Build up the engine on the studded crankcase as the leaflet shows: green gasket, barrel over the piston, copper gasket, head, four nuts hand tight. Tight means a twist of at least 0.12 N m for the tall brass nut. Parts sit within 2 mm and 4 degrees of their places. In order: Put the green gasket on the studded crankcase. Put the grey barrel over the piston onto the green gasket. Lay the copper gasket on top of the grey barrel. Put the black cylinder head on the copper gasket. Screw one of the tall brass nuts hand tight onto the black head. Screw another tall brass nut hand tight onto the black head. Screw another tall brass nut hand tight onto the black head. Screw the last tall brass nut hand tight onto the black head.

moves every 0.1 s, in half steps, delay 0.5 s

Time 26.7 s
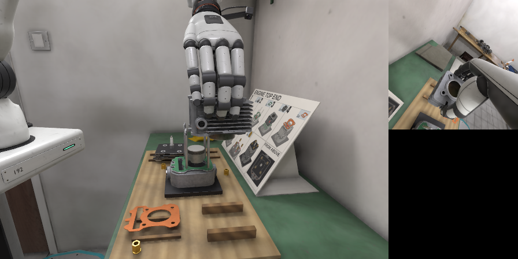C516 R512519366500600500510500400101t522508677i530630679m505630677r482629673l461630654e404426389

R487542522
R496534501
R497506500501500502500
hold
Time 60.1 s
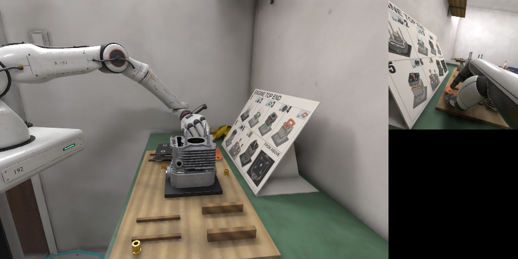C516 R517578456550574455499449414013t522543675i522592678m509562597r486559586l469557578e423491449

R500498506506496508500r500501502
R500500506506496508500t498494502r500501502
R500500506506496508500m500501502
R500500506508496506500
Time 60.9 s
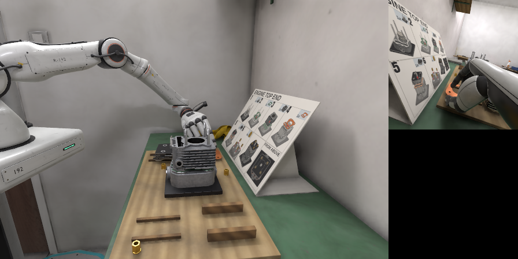C516 R518578458546580461505454411015t522540676i522591678m509561604r486557593l470556584e422486448

hold
R497492500500500503500
R499472498502500506500
R498456488509502514500
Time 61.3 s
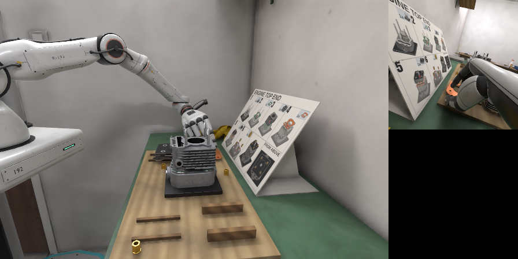C516 R518578459545582465508457410015t522540677i522591678m509561605r486557593l470556584e422484448

R492454472519504526500t501505499
R490464454531508537500t502508499
R485480439537512544500t502508499
R482492439539514543500
R485496448535514536500
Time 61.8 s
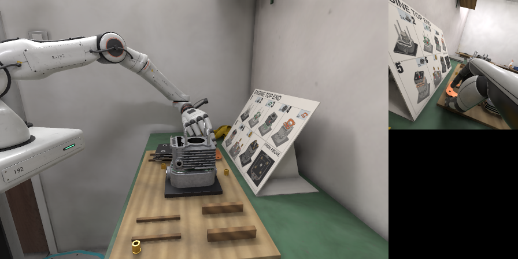C516 R518576460543583465509458410021t520534678i522591678m509561605r486557593l470556584e422482447

R489496465525510523500
R493496482
R496496495503502503500
hold
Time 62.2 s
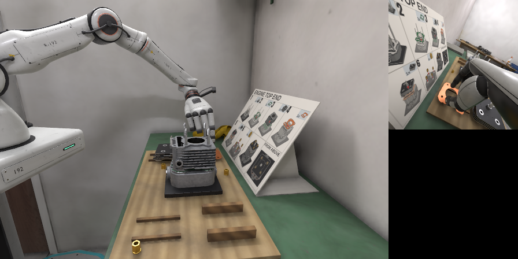C516 R514570451519596482511479403015t521540677i522591678m509561605r486557593l470556584e424465436

hold
hold
R497498497
R498498494
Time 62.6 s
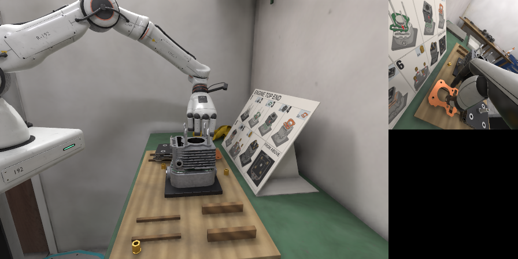C516 R511570445500600499506499400013t521542677i522591678m509561605r486557593l470556584e426459427

R498498494
hold
hold
Ri500501501
Rt500490502i500513503m499502508
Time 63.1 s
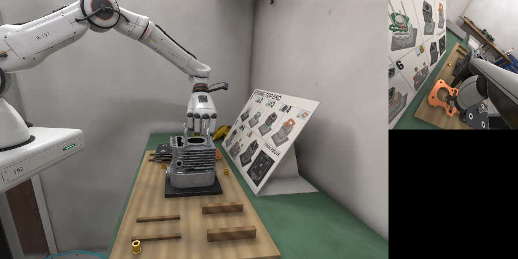C516 R511570445500600499505499400013t521542677i522591678m509561605r486557593l470556584e427459427

Rt499471503i501528503m498513541
Rt500455501i505542501m498551567
Rt501455497i510538498m498582560
Rt501469495i509528495m501574530
Ri506514496m502535504
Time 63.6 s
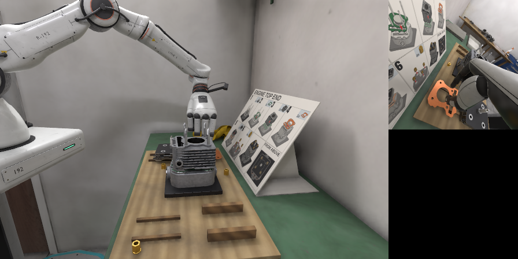C516 R511570444500600499505499400014t521542677i522592679m509562605r486557593l470556584e427459427

Ri503508497m503513499
Ri502507498
Rt500504501i501500499m501495500
Rt500510501i501494499m500488500
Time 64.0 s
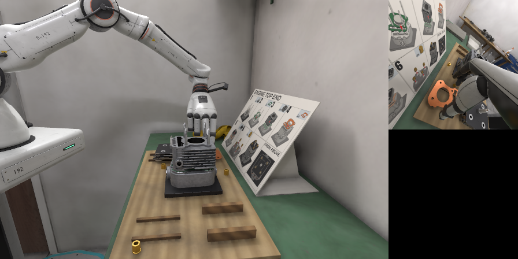C516 R511570444500600499505499400117t522494678i529638680m506625678r486557593l470556584e427459427

Rt500513501i500489500m500488500
Rt500513500i500489500m500489500
Rt500512500i500488500m500488500
Rt500512500i500488500m500488500
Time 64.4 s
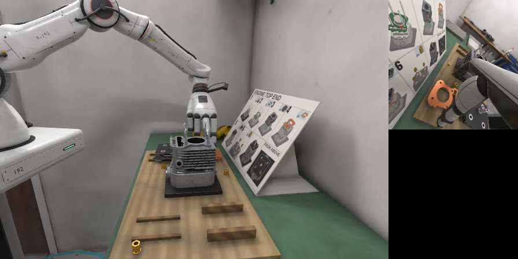C516 R511570444500600499505499400137t521485675i533645678m509649678r486557593l470556584e427459427

Rt500512500i500489500m500489500
Rt500507500i500499500m500497500
Rt499500500i500499500m500499500
Rt500502500i500498500m500498500
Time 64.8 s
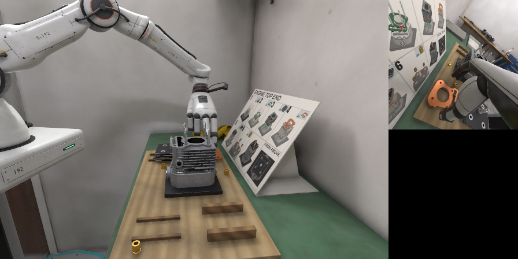C516 R511570444500600499505499400111t522500677i533632678m509633678r486557593l470556584e427459427

Rt500511500i500493500m500493500r500500498l500500499
Rt500501500i500499500m500499500r500500501l500500501
Rt500499500i501500500m499500500
Rt500496500i500501500m500502500
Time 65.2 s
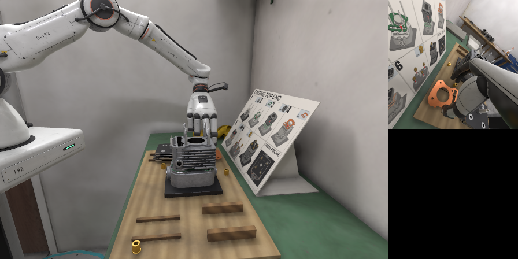C516 R511570444500600499505499400090t522512677i533623678m509622678r486557593l470556584e427459427

hold
hold
R497504497
R499520498
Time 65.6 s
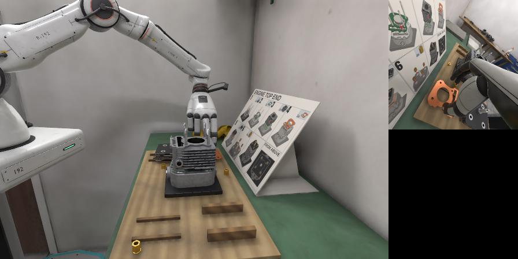C516 R511570444500600499505499400083t521515677i534619678m509619678r486557594l470556585e427459427

R499532498
R499530498
R497522497
R497518497
R499514498
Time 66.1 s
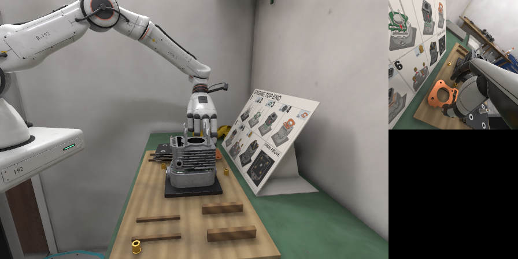C516 R511571444500600499505499400084t521514677i533619678m509619678r486557594l470556585e427459427

hold
R497498500
hold
hold
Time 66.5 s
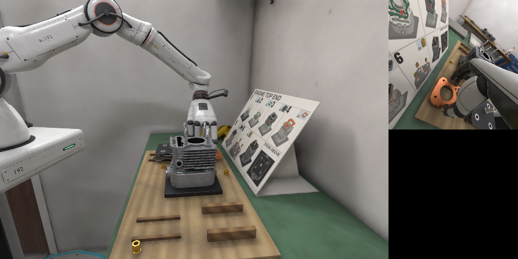C516 R511577444500600499505499400084t521514677i533619678m509619678r486557594l470556585e428462428

hold
hold
hold
R499496498
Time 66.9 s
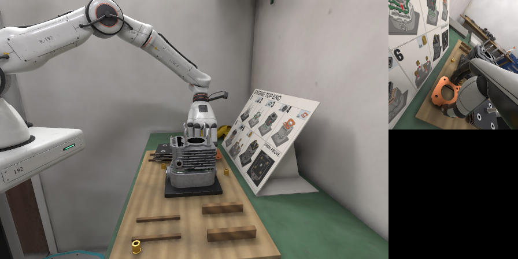C516 R511579444500600499505499400084t521514677i533619678m509619678r486557594l470556585e429463428

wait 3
Rt500505500i500496500m500496500
Rt500510500i500490500m500490500
Rt500512500i500488500m500488500
Rt500511500i500488500m500488500
Rt500499500i500499500m500499500
Rt500503499i500499499m500498499r500500498l500500498
Rt500507499i500498499m500497499r500500496l501500496
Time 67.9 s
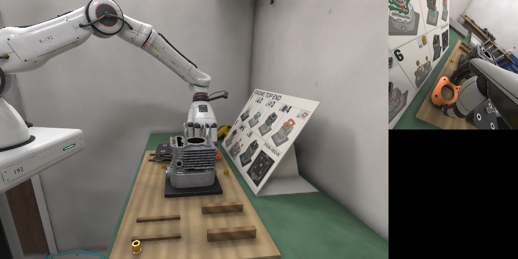C516 R511579444500600499505499400080t522516677i533617678m509617678r486557594l470556585e429463428

Rt500511499i500495499m500494499r500500496
Rr500500496l501501496
Rr500500496l501501496
Rr500500496
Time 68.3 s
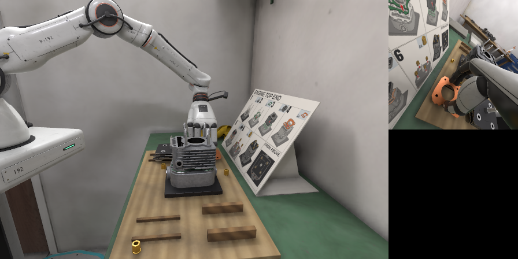C516 R511579444500600499505499400062t521524677i533607678m509608678r486557594l470556585e429463428

Rr500501496l500501497
Rr499501496l500500497
hold
R497496500r499501496l500501497
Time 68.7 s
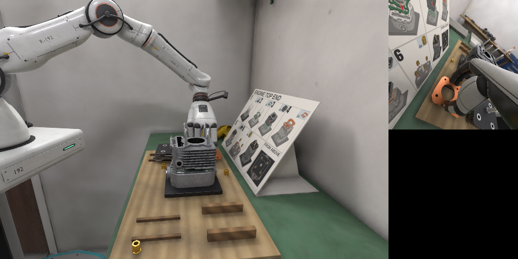C516 R511579444500600499505499400061t521525677i534606678m509608678r486557588l470557580e429463428

R497492500
R499492498
R499490498r500502498l500501498
R499490498
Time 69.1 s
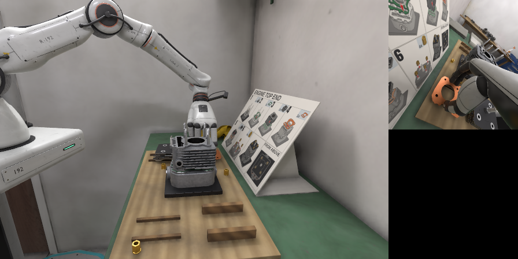C516 R511579444500600499505499400061t521525677i534606678m509608678r486557584l470557576e429463428

R497488500
R499488498r499502499
R499484498
R497480497
